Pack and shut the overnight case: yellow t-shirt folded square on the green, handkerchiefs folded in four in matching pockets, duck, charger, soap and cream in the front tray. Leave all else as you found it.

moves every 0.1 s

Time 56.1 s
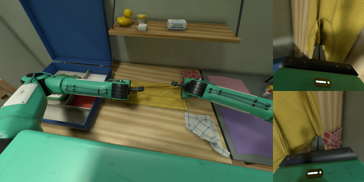C551 R577628364510574566511433573002e647574275 L487623358510574566489567426002e389580328 E509552

hold
hold
hold
hold
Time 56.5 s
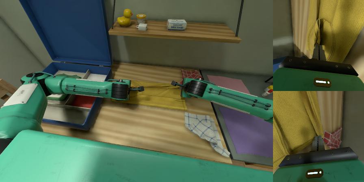C551 R577628364510574566511433573002e647574275 L487623358510574566489567426002e389580328 E509552

hold
hold
hold
hold
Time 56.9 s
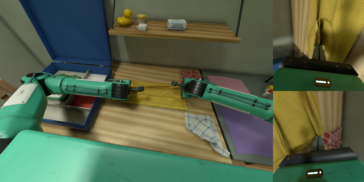C551 R577628364510574566511433573002e647574275 L487623358510574566489567426002e389580328 E509552

hold
hold
hold
hold
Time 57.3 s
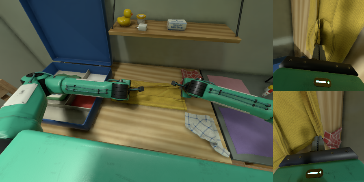C551 R577628364510574566511433573002e647574275 L487623358510574566489567426002e389580328 E509552

hold
hold
hold
hold
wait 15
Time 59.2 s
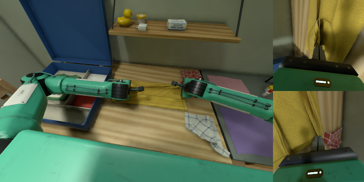C551 R577628364510574566511433573002e647574275 L487623358510574566489567426002e389580328 E509552

hold
hold
hold
hold
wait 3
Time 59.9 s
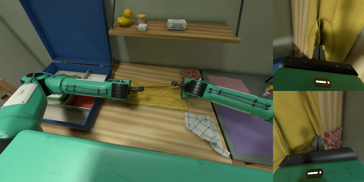C551 R577628364510574566511433573002e647574275 L487623358510574566489567426002e389580328 E509552

hold
R499499494 L498501495
R498500489 L497503490
R497502486 L497505487
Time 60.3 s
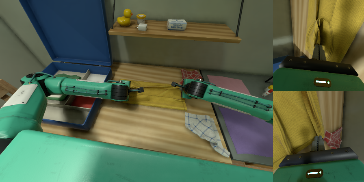C551 R576628362510574566511433573002e647574274 L486624356510574566489567427002e389581327 E509552

R497503485 L498506486
R498503485 L498506487
R498502487 L498505487
R497502488 L498504488
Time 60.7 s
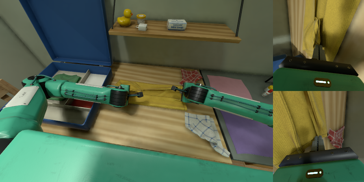C551 R575629357510574566511433573002e648575272 L486627350510574566489567427002e388583326 E509552

R498501490 L498504490
R499500494 L499502494
hold
hold
hold
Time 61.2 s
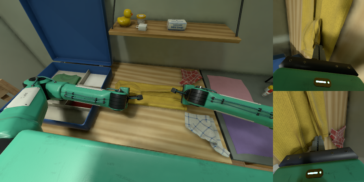C551 R575630354510574566511433573002e648576271 L485628348510574566489567426002e388585325 E509552

hold
hold
hold
hold
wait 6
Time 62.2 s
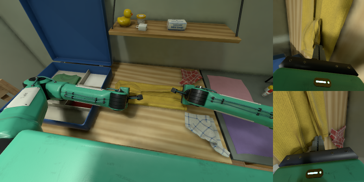C551 R575630354510574566511433573002e648576271 L485628348510574566489567426002e388585325 E509552

hold
hold
hold
hold
hold
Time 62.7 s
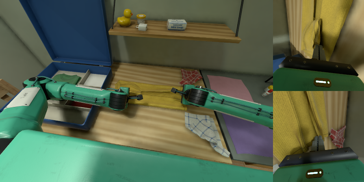C551 R575630354510574566511433573002e648576271 L485628348510574566489567426002e388585325 E509552

R499499499499500500514 L500499499500500500514
R499498498 L499498499499500500500
R499497498499500500500 L499497499
R499497498499500501508 L499497498498500500508
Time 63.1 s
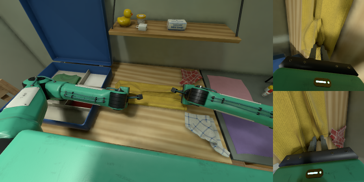C551 R575629354510575565511434574016e648575271 L485628348510575565489566426016e388584325 E509552

R499497499498500501500
R500497498 L499498498499500500500
R499498496498500500500 L499498496498500501500
R499498494498500500506 L499497493497500501506
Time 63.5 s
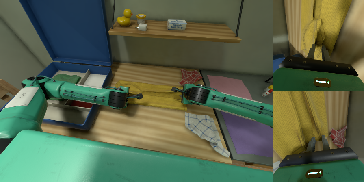C551 R574629353509577563512436576024e649575271 L485627347509577563489564424024e388584326 E509552

R499498491498500500500 L499498490
R499498488497500500500 L498498488498500500500e500498501
R497497486497500500500 L498498486497500500500e501497502
R497496486497500501505 L499497485497500501505
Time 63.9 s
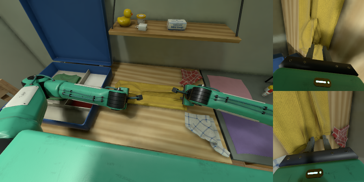C551 R574628349509579560512439578030e649574270 L484626343509579560488561422030e388583326 E509552

R497496485497502502500e502494499 L499497486497502502500
R497494484496504503500e502495499 L501494488496503502500
R497488482495507505500e502494499 L504488489495505504500
R497482480494510507500e502494499 L507481489494508506500
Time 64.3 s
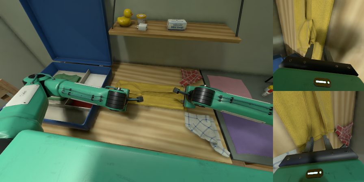C551 R573625342508583555520445581035e651572269 L485623337509583555482556419035e391581328 E509552

R497476479494512508500 L511475490493509506500
R496474479494512508500 L513472490493509506500
R496476481493512508500 L512474491493509506500
R496481485493511507500 L509479493494508506500
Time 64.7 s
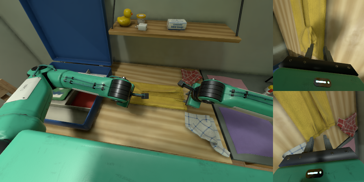C551 R571615333507589545540456580035e651568269 L490612333508589545467545417035e398574334 E509552

R497488491496507504500 L505487496496505504500
hold
hold
hold
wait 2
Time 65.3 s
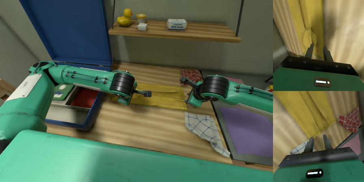C551 R571612331506591542546460579035e651567269 L492609332506591542461541417035e400571336 E509552

L499501499
hold
hold
hold
R500500498500506503500 L512500507499506502500
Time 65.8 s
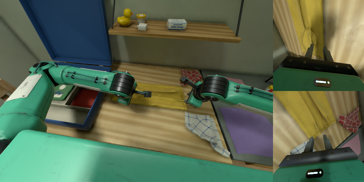C551 R571612331506591542546460579035e651567269 L491610332506591542461541417035e400572336 E509552

R500501496499512505500 L525501515498512505500
R501502495499515506500 L532501520497515506500
R501502495499515506500 L532500520497515506500
R500501494499514506500 L532500520498515505500
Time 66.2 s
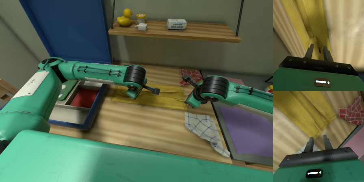C551 R571613330507592539564466569035e651569269 L504610340506593536442533425035e410569340 E509552

R500501493499514506500 L534500521498515505500
R500501494500514506500 L535500522497514505500
R500502494500515507500 L537500522497515505500
R500502495499514507500e500501497 L537501520498515505500
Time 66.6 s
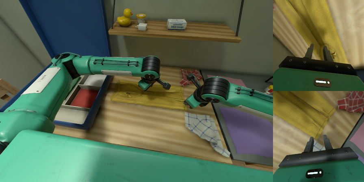C551 R572614327506593537581474553035e651571267 L519611350506595531425525439035e424566344 E509552

R499502496499514506497e501499499 L536501518498514505503
R499502497499514506500e499502500 L535501515498515505500
R499503497499514506500 L535502512498515505495
R499504498498514505500 L536504511498515505500
